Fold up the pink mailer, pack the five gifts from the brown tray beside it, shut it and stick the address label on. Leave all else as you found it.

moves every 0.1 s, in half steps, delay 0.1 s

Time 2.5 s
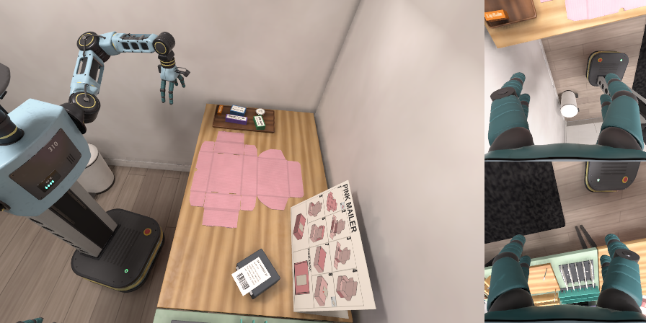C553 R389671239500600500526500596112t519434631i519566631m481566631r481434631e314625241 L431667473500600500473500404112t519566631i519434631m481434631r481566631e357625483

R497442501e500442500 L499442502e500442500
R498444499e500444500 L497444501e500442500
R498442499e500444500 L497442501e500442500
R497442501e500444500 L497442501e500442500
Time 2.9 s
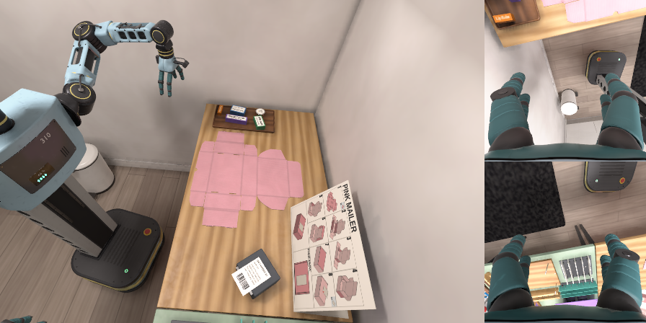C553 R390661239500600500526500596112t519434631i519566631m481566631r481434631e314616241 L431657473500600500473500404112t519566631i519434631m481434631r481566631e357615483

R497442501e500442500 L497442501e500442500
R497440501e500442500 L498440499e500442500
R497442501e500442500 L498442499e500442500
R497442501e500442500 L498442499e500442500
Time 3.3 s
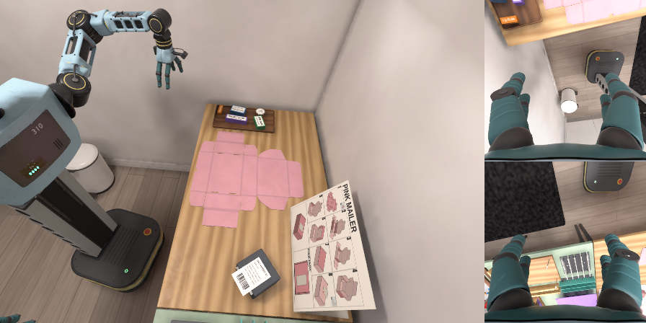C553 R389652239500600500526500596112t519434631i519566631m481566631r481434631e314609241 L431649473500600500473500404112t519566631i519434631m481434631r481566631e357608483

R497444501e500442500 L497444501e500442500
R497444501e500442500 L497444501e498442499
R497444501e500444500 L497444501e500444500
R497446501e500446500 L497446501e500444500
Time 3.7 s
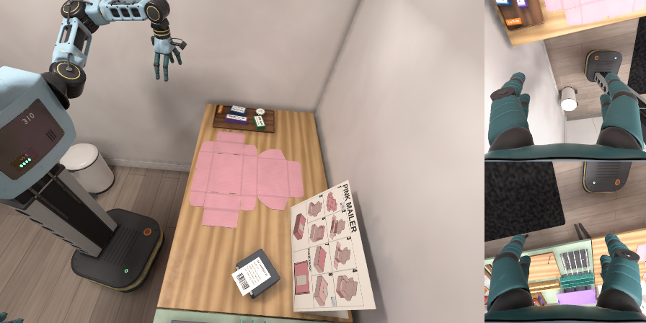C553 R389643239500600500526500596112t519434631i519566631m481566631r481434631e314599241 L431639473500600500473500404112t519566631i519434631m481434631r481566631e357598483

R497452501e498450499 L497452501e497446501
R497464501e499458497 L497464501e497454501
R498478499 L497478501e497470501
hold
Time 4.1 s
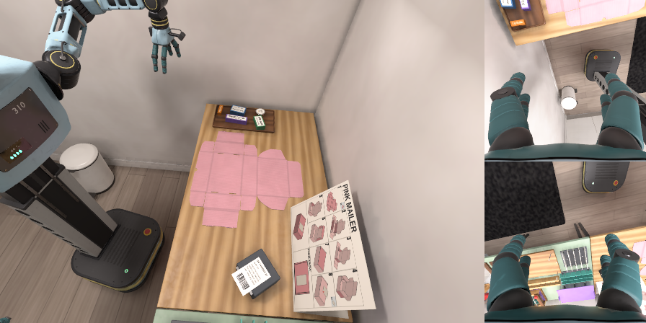C553 R389635239500600500526500596112t519434631i519566631m481566631r481434631e314591241 L431631473500600500473500404112t519566631i519434631m481434631r481566631e356589483

hold
hold
R527502514510490482500t500502500i500498500m500498500r500502500 L520520482504506501500t500498500i500503500m500503500r500497500
R558506525519478465500t500512500i500488500m500488500r500512500 L543544459506514502500t500488500i500512500m500512500r500488500
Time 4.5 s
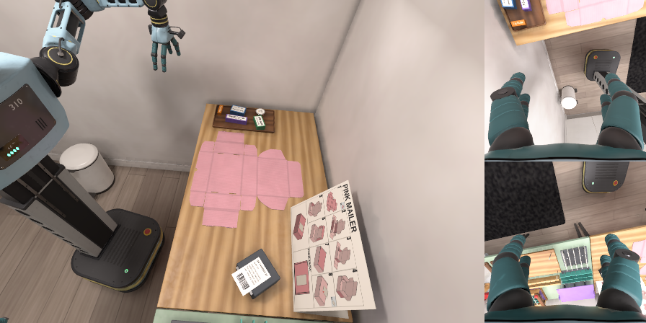C553 R390634239500600500526500597112t519434631i519566631m481566631r481434631e314589241 L431630473500600500473500404112t519566631i519434631m481434631r481566631e356588483

R585510536528470451500 L562570426508524503500t500488500i500512500m500512500r500488500
R596510536530468445500t500511500i500489500m500489500r500511500e512572482 L573582400507530500500t500489500i500511500m500511500r500489500
R601508533531470441500t500511499i500490499m500490499r500510499e515568486 L575590372503534495500t500489500i500511500m500511500r500489500
R603504529531472437500t500511500i500489500m500489500r500511500e512560489 L574594352500536490500t500489500i500511500m500511500r500489500
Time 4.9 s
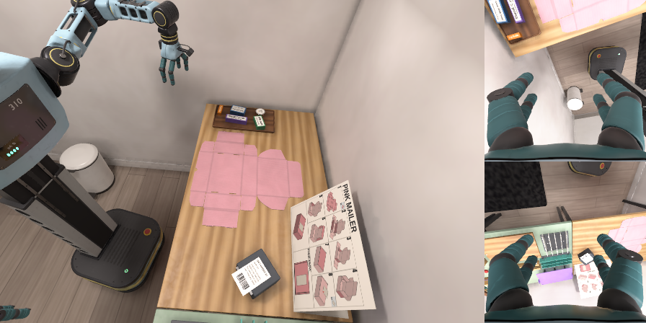C553 R405636245527594519505478598087t519449631i519552631m481552631r481448631e316601238 L443643458499600505459504409087t519551631i519448631m481448631r481552631e373596484

R603500527531474434500t500511500i500489500m500489500r500511500e513554492 L569592339493532486500t500489500i500511500m500511500r500489500
R604498525530478431500t500512500i500488500m500488500r500512500 L566590332488526482500t500489500i500511500m500511500r500489500
R601502518527484429500t500512500i500489500m500489500r500511500 L562588331486516481500t500489500i500511500m500511500r500489500
R598508509524492429500t500512500i500489500m500489500r500511500 L558588336487506484500t500489500i500511500m500511500r500489500
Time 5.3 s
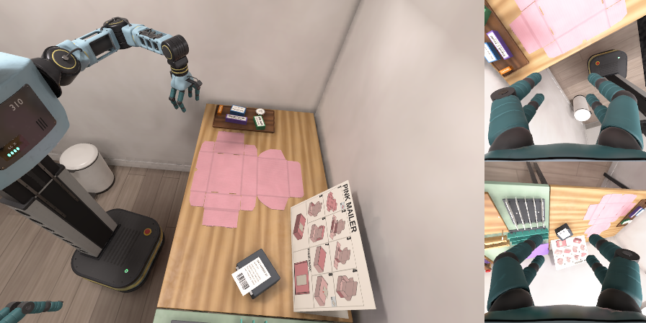C553 R421636250551577538484465592063t519462631i519540631m481540631r481460631e317608237 L454657435506600501446504416063t519539631i519459631m481459631r481541631e388611481

R597512500524500429500t500512500i500488500m500488500r500512500 L555588344487498487500t500488500i500512500m500512500r500488500
R597516496523506426500t500512500i500488500m500488500r500512500 L553588355488490489500t500488500i500512500m500512500r500488500e575590411
R603534490525520413500t500511500i500488500m500488500r500512500e523646523 L552584366488484492500t500488500i500512500m500512500r500488500
R603554483524538400500t500506500i500489500m500489500r500511500 L553580376488478497500t500494500i500511500m500511500r500489500
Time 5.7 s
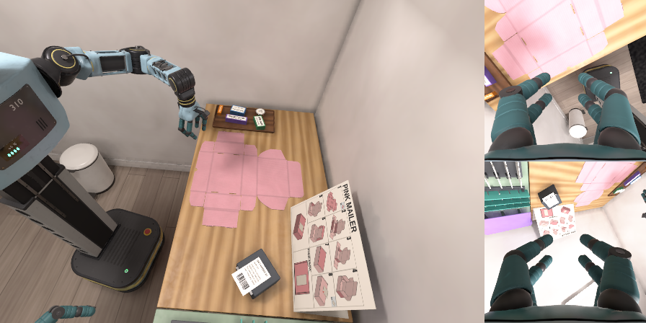C553 R440638251578539548466463586031t519478631i519526632m481526632r481474632e322623237 L465674407512599494448501414032t519522632i519474632m481474632r481526632e406634465

R578564478520554410500t500504500i500494500m500494500r500506500 L550572391477468501500t500496499i500506499m500506499r500494499
R542562478516564431500t500502499i500497499m500497499r500503499 L545564405465458505500t500497499r500497499
R513552485512566447500t500501500i500498500m500498500r500502500 L530542438466462504500t500494499i500507498m500507498r500493498
R500546490510566456500 L514522469t500499500i500503500m500503500r500497500
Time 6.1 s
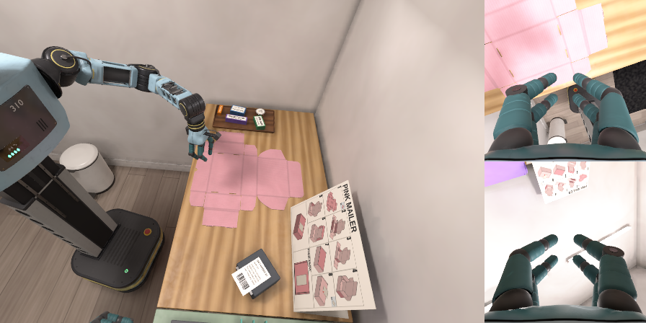C553 R451646247596499527474466591021t519482631i519520631m481520631r481480631e323648247 L473684391511598484464489407022t519518631i519480631m481480631r481520631e411641454

R483546496512568465500 Lt500497499i500507498m500507498r500493498
R467550499516572477500i500499500m500499500r500501500 Lt500502501i500499501m500499501r500501501
R453552502518578484500 Li500498501m500498501r500502501
R445552506520580492500
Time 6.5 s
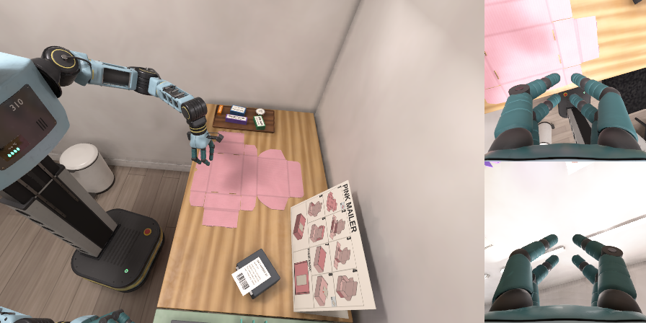C553 R449653245597480489503462593020t519482631i519518631m481518631r481482631e322670270 L474686389513597479471483406016t519516631i519485630m481485630r481515630e411643452

R441568540522584510500 Lt500501500
R438584581527586535500e503516698
R447584614537576564500e508498655
R459574624547558588500e538494608
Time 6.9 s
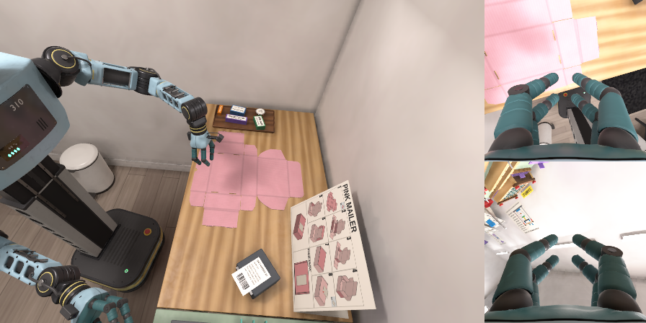C553 R439666251582492444547454576020t519482631i519518631m481518631r481482631e322679303 L474686389513597479471483406019t519518631i519482631m481482631r481517631e411643452

R479556609546528592500e557498544
R496542584540502587500e571500510
R504528558530484576500e578500495
R508522544528478570500e586498481
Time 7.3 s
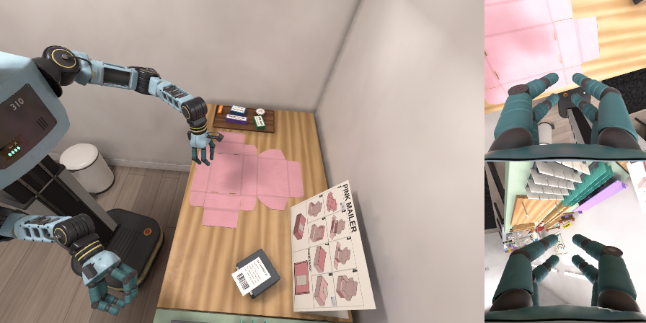C553 R435676267563542435578471556020t519482631i519518631m481518631r481482631e328678315 L474686389513597479471483406019t519518631i519482631m481482631r481517631e411643452

R512518535524470567500e589496461
R515516527520464567500e593490452
R518516520518458566500
R520516516515456566500
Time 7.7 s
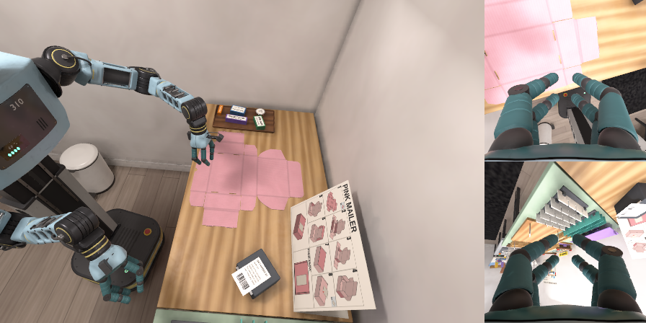C553 R437680274550571451574493566020t519482631i519518631m481518631r481482631e341678311 L474686389513597479471483406019t519518631i519482631m481482631r481517631e411643452

R520516514514454568500e600468474
R521516512512450568500e598462473
R521516512510448567500e595456470
R519514511508448563500
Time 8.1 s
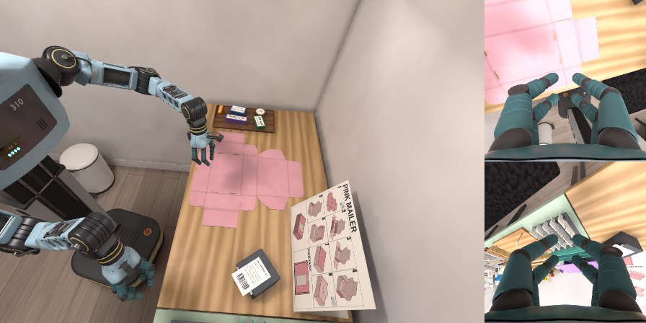C553 R441684276530590468553513584020t519482631i519518631m481518631r481482631e357673306 L474686389513597479471483406019t519518631i519482631m481482631r481517631e411643452

R513510506507462546500
hold
R500500500503492509500
R496498499
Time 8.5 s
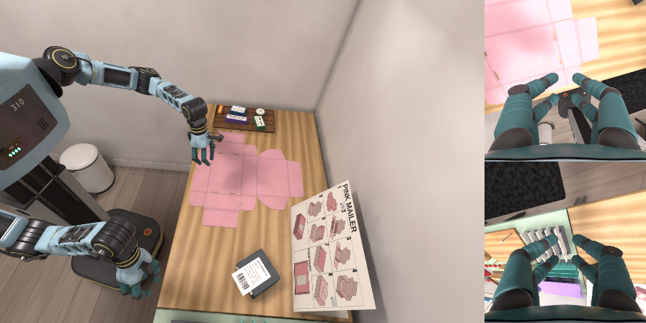C553 R443686278512596475530520593020t519482631i519518631m481518631r481482631e368667301 L474686389513597479471483406019t519518631i519482631m481482631r481517631e411643452

hold
hold
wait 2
L497498498
L494496498
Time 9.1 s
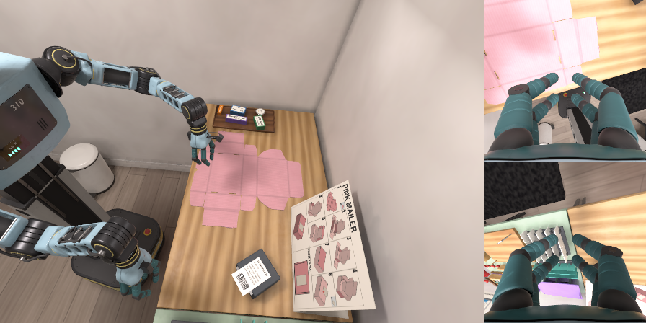C553 R443686278511596476530520593020t519482631i519518631m481518631r481482631e368667301 L474686389513597479471483406019t519518631i519482631m481482631r481517631e411643452

hold
hold
hold
hold
L498498499e498514489
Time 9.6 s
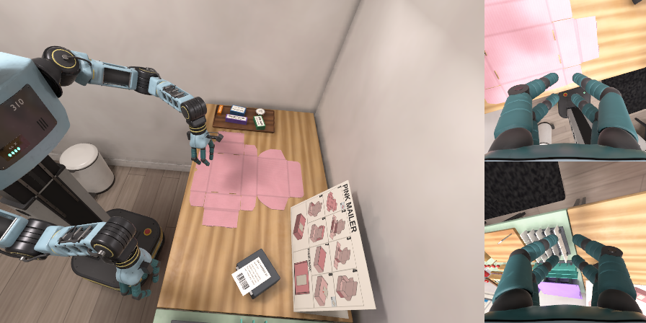C553 R443686278512596476530520593020t519482631i519518631m481518631r481482631e368667301 L474686389513597479471483406019t519518631i519482631m481482631r481517631e411643452

Le492534476
Le486550464
Le484556455
Le485544461
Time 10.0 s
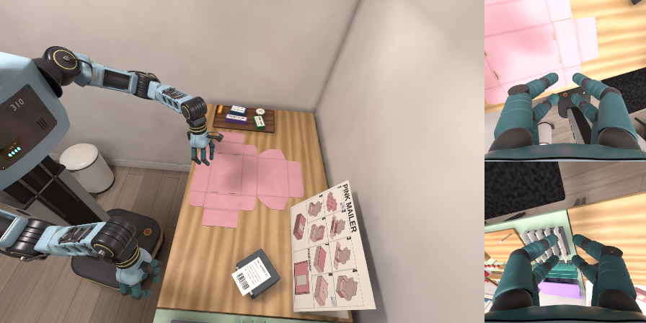C553 R443686278512596476530520593020t519482631i519518631m481518631r481482631e368667301 L474685389513597478470483406019t519518631i519482631m481482631r481518631e409650448

hold
hold
hold
L498500499500500500500
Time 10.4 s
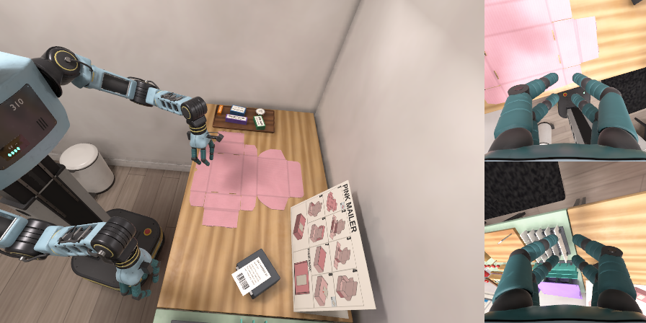C553 R443686278512596476530520593020t519482631i519518631m481518631r481482631e368667301 L474685389513597479471483406019t519518631i519482631m481482631r481518631e407653445

hold
hold
B501501501
L496498499 B506506503
B513515507
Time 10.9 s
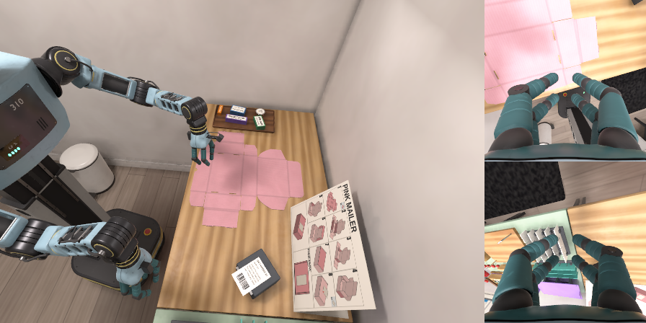C553 R443686278512596476530520593020t519482631i519518631m481518631r481482631e368667301 L474685389513597478471483406019t519518631i519482631m481482631r481518631e408653445

B521525512
B528533516
B534540519
B539546522
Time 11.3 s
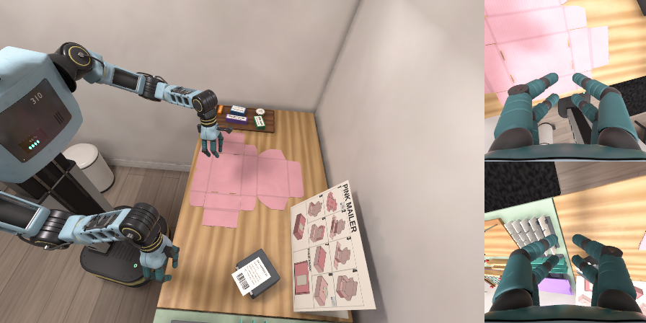C553 R458686290513596476526520594020t519482631i519518631m481518631r481482631e380667309 L485685402514597479474483405019t519518631i519482631m481482631r481518631e415653454

B542550525
B544553526
B544554526
B544553525
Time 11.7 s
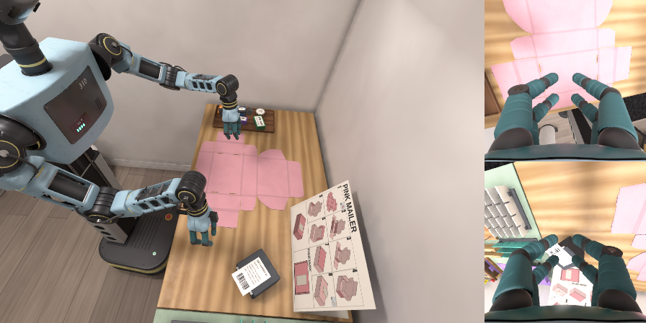C553 R489686319514596477519520596020t519482631i519518631m481518631r481482631e412667333 L506686433515597480482483403019t519518631i519482631m481482631r481518631e434653481

B542549524
B538545522
B533539519
B527532515
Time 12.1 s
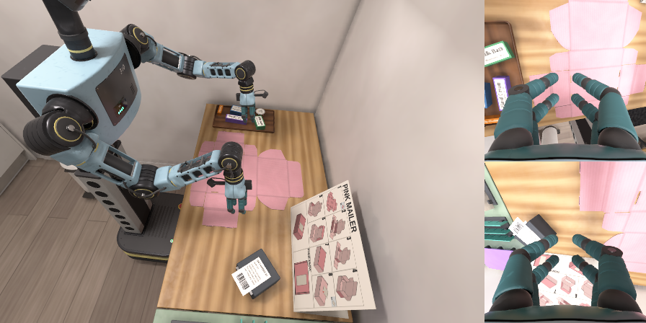C553 R510686341515596478513520597020t519482631i519518631m481518631r481482631e429667348 L521686456516597481487483402019t519518631i519482631m481482631r481518631e444653497

B520523512
B512514507
hold
hold
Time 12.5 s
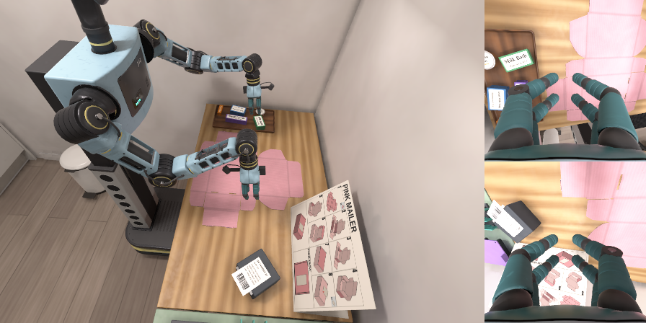C553 R520686353516596478510520597020t519482631i519518631m481518631r481482631e441667360 L527686468517597481490483402019t519518631i519482631m481482631r481518631e451653509

hold
hold
hold
R501530503 L501532503
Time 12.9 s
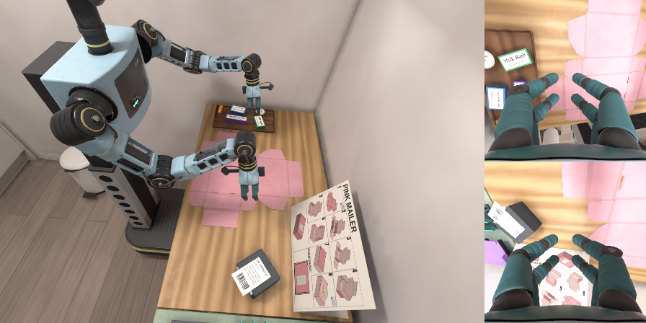C553 R519686352516596478510520597020t519482631i519518631m481518631r481482631e441667360 L526685467517597481490483402019t519518631i519482631m481482631r481518631e451653509

R497558501 L497560501
R494584498 L496582499
R494590498 L496588499
R496592499 L497590501
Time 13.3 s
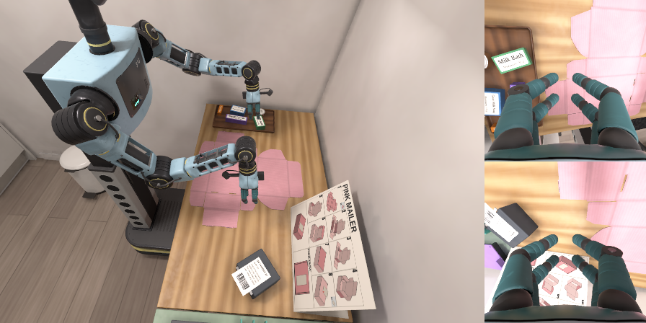C553 R519697352516596478510520597020t519482631i519518631m481518631r481482631e438669360 L527697467516597481490483402019t519518631i519482631m481482631r481518631e448656508

R497590501 L497592501
R497592501 L497592501
R497590501 L497592501
R496592499 L497590501
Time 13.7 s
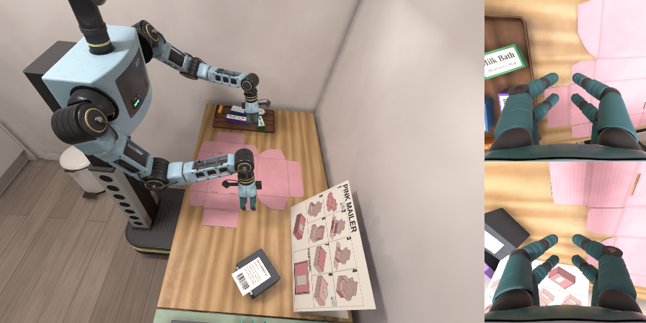C553 R519710353516596478510520597020t519482631i519518631m481518631r481482631e435671359 L527711468516597481490483402019t519518631i519482631m481482631r481518631e446659506

R496590499 L497590501
R497590501 L496592499
R497588501 L496588499
R496572499 L496572499
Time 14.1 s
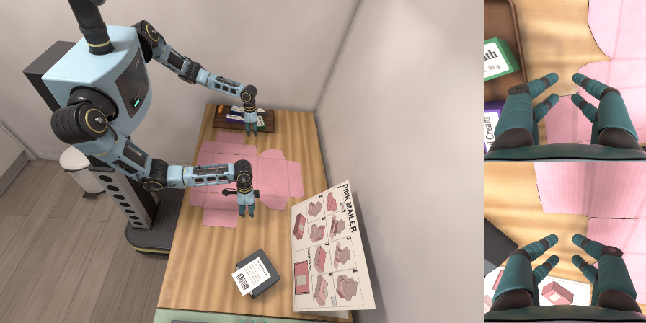C553 R519726353516596478510520597020t519482631i519518631m481518631r481482631e433672359 L527726468516597481490483402019t519518631i519482631m481482631r481518631e445662503

R491552499 L493552500
R483528500 L483528500
R472514503500500500500e477510509 L472512503500500500500
R459506503499500504500 L457508502499500504500e479502520
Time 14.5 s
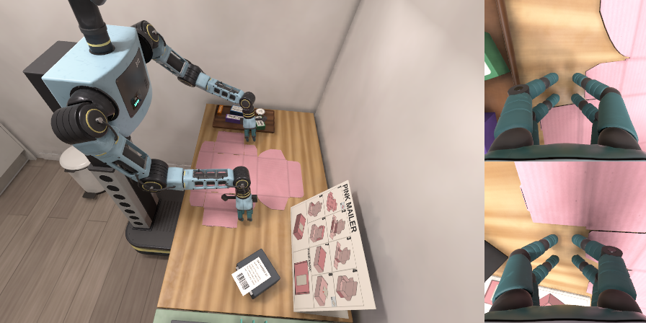C553 R517734353516596478510520597018t519482631i519516630m481518631r481482631e432672359 L525734468517597481490483402019t519518631i519482631m481485630r481518631e444664500

R450506502499500509500 L450506502500500510500m500496501
R446504502499500512500i500504501 L444506503501500513500m500495502
R443504502500500514500 L442506504500500514500m500494502
R443504502502500516500i500506502 L440504503500500514500m500493503
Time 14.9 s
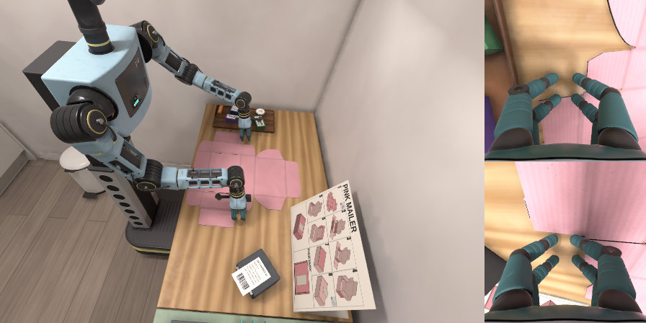C553 R509734354511597478509521597017t519482631i519515630m481518631r481482631e426674360 L517735469511598482491483402019t519518631i519482631m481486629r481518631e440664504

R444504503500500514500i500506502 L443504502500500514500m500492503
R460504502500500510500i500506502 L457504502m500491503
R477500501i500507502 L477502501m500491503
R496486499 L494488501m500491503
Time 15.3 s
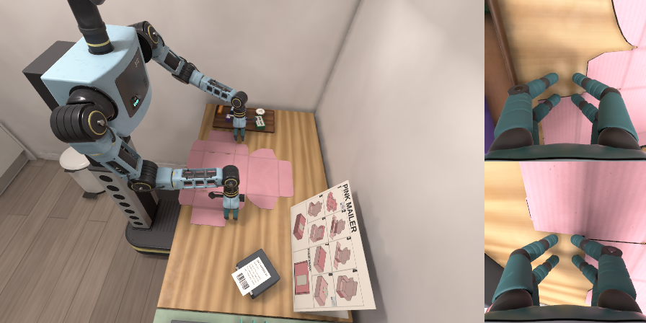C553 R502735354506598479508521597018t519482631i519516630m481518631r481482631e423676360 L510735469506598482492482402019t519518631i519482631m481485630r481518631e437664506

R501470503501496503500 L503472495501500503500m500490503
R478462536508478506500i500506502 L491468477506506502500
R443464573516456508500i500499500 L472474456512510503500m500500499
R416472602521440512500i500497499 L454482440517516504500m500505499
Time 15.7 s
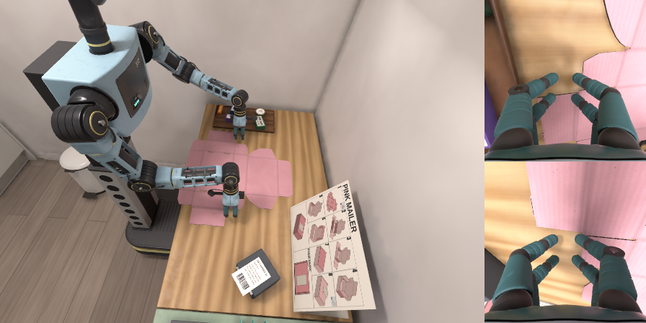C553 R499730359505598483498517598024t519482631i519522632m481518631r481482631e420676360 L509731466504599485490485402019t519518631i519482631m481476633r481518631e438664506

R402474612524432511500i500496499 L448486433518516502500
R397480612517430507500 L450488432518516502500m500504499
R396486606509428501500e412508501 L451492430517516504500
R397494594495428489500e404504488 L451494430514514505500
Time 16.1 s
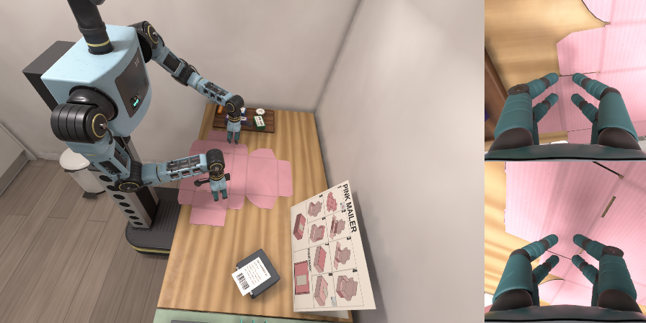C553 R483726377505600494460508591021t519482631i519519631m481518631r481482631e406678361 L501729456501600494481495402019t519518631i519482631m481481631r481518631e438666502

R400498582486430478500 L451496430511512502500
R400502572480432469500 L454498430e504512469
R402504566478434465500 L457500432504504501500
R403506565476434464500 L471500451
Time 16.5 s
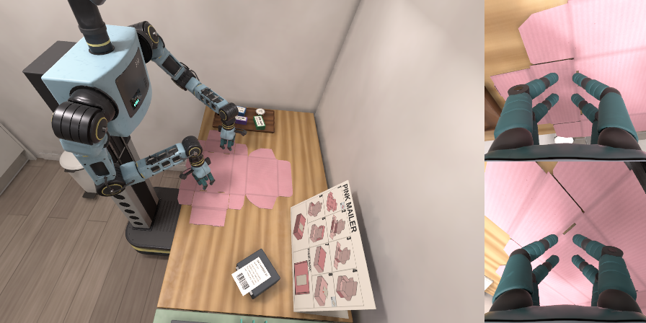C553 R470726388521597489433522571020t519482631i519518631m481518631r481482631e394678357 L494729446500600499476499403019t519518631i519482631m481482631r481518631e438668499

R406506564476436464500 L483500472
R407506562476436464500
R408506561477436463500
R406506560475436461500
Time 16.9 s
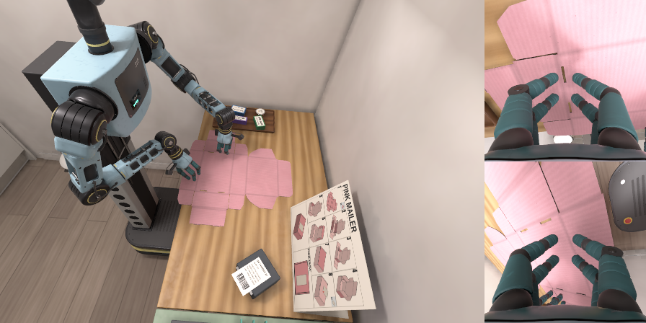C553 R453727400548587488420549534020t519482631i519518631m481518631r481482631e381675345 L491729441500600500476500403019t519518631i519482631m481482631r481518631e438669495

R411506556476438464500
R434504540484456474500
hold
hold
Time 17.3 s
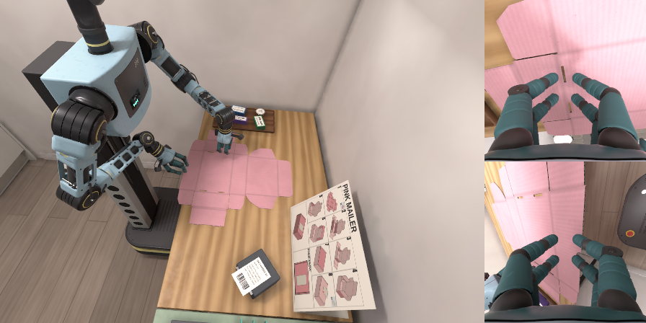C553 R442727407564577495423564506020t519482631i519518631m481518631r481482631e378673340 L491729441500600500476500403019t519518631i519482631m481482631r481518631e438669495

hold
hold
hold
R493530503500500490500t500495500i500505500m500505500r500495500 Lt500512500i500488500m500489500r500512500
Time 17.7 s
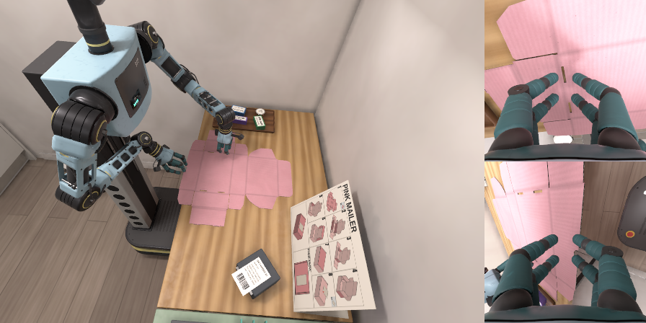C553 R442727408564577495423564505020t519482631i519518631m481518631r481482631e378673340 L491729441500600500476500403019t519518631i519482631m481482631r481518631e438669495

R488558507498502482500 L497502501t500523500i500477500m500478500r500523500
R494570505500502483500 L501518503m500479500
R506556502 L502536504
R526534498 L503544502
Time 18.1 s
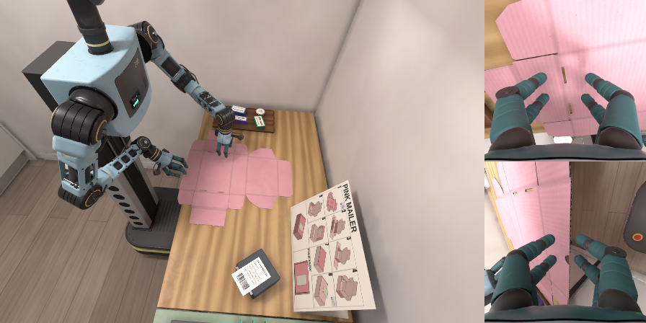C553 R441736408570571494429571506030t519477631i519523631m481523631r481477631e380674343 L491732441500600500476500403061t519539631i519462631m481462631r481538631e438669495

R538516497 L500540500
R539500495 L500526500
R534490496 L497516501
R523478499
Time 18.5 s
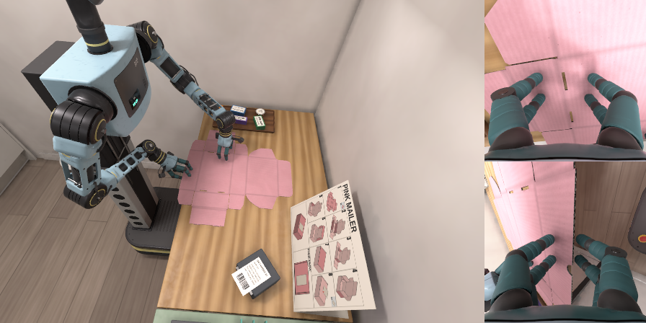C553 R447738408570571494429570506030t519477631i519523631m481523631r481477631e383675343 L492735441500600500476500403064t519540631i519460631m481460631r481539631e438670494

R516468498
R513458499500500507500 Lr500502500
R516452498500500517500
R523450499501500523500
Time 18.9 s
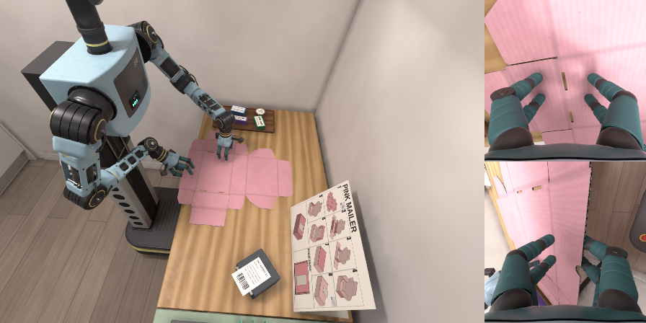C553 R449733408569572495428569506032t519477631i519525632m481525632r481477631e383675343 L492735441500600500476500403064t519540631i519460631m481459631r481540631e438670494

R527448499502500526500i500497499 Lt500501500
R533450498501500523500i500496499m500496499 Lr500503501
R540452498501500523500i500495499
R550458498502500518500i500494499m500494498
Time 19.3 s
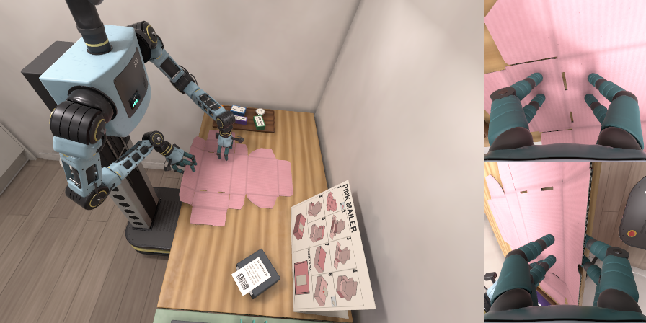C553 R453725407557582495418557506034t519477631i519527632m481527632r481477631e385675344 L492735441500600499476500403064t519540631i519460631m481460631r481540631e438670494

R559464499502500516500i500493499m500493498e531512529 Lt500501501
R567474497i500492498m500492498
R571484495501500503500m500492498 Lt500502501
R571496495500500493500i500492498m500491498
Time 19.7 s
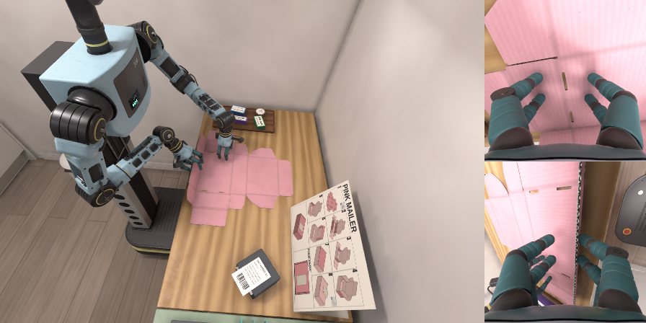C553 R461720407551586496414551506033t519477631i519526632m481526631r481477631e388677347 L492735441500600500476500403064t519540631i519460631m481460631r481540631e438670494

R571506495499500487500i500492498 Lm500499501r500503500
R568520496498500482500i500492498 Li500499501
R561528496499500480500m500492498
R544526496498500484500
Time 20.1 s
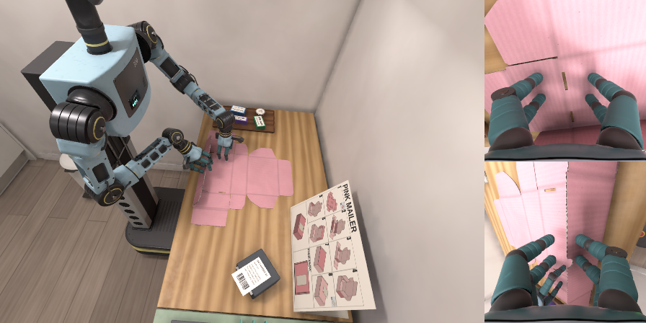C553 R473722406558581495419558506026t519477631i519520630m481523631r481477631e396678348 L492735441501600500476500403064t519540631i519460631m481460631r481542631e438670494

R524516497500500493500i500500501 Lt499502500r500501500
R498498499502502508500i500504501 Lr500499500
R479486503501502523500i500505502m500497501
R461484505502502536500i500506502 Lr500498500
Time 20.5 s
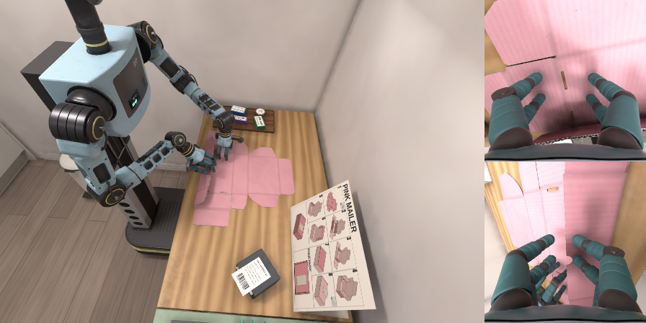C553 R475723406558581496419558506026t519477631i519519630m481519629r481477631e396678348 L492735441501600500476500403066t519541631i519459631m481460631r481542631e438670494

R448490506502500543500i500504501m500500501
R443504505502500543500i500501500m500502501e488500525 Li500501500
R443518505503500541500m500503502 Lt500501500r500497500
R446528504503500538500m500504502
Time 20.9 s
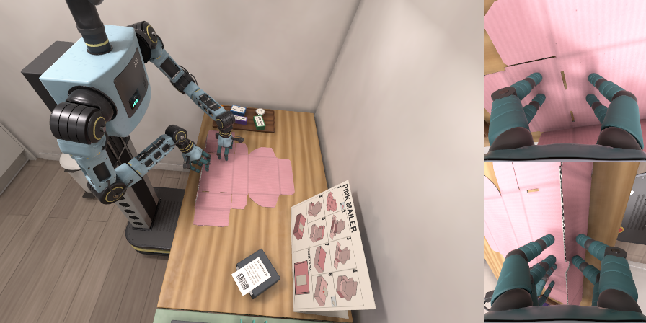C553 R466722406539592497408539507030t519477631i519523631m481518630r481477631e395678350 L492735441501600500476500403066t519541631i519459631m481460631r481542631e438670494

R449532507502500536500 Lm500498501
R465524505500500524500m500503500 L498516503499502502500i500501500
Lr500496501
R494504501 Lr500496501
